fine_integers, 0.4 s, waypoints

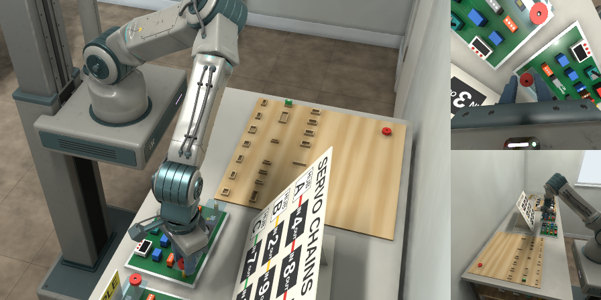R 384 -416 915, 0 0 -100, -79 61 0, 30. Base. Camera 652 -1046 1835, -21 71 -67, 96 28 0
38439,-41592,91529,-13795,28201,-67,3032,0,0,0

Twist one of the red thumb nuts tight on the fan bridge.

38341,-41577,91595,-25552,18233,-41,2978,-4,1,-4
